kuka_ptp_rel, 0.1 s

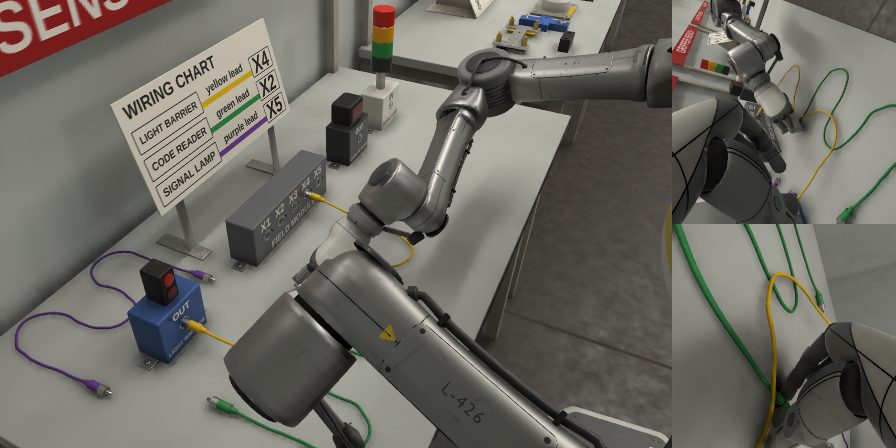R joints 74 24 -88 97 28 -43 16, 651 154 7, 57 -3 -82, 5 100 0, 1, tips 18 39 123, 19 66 124, 7 47 80, -11 44 71. L joints 19 93 -7 110 127 -61 -86, 559 442 190, 52 -5 -86, 9 100 -1, 12, tips 16 -31 122, 18 -71 124, 7 -47 80, -11 -43 71. Torso joints 681. Camera 336 808 731, 29 -72 -62, -93 -38 0

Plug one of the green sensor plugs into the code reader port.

R: PTP_REL {A1 0.19, A2 0.11, A3 0.05, A4 0.16, A5 0.21, A6 -0.08, A7 -0.03}
R: GRIP(0.0)
R: SET_thumb({thumb_x 0.1, thumb_y 2.5, thumb_z -0.5})
R: SET_index({index_x 0.1, index_y -2.6, index_z -1.7})
R: SET_middle({middle_x 0.0, middle_y 0.0, middle_z -1.6})
L: GRIP(12.2)
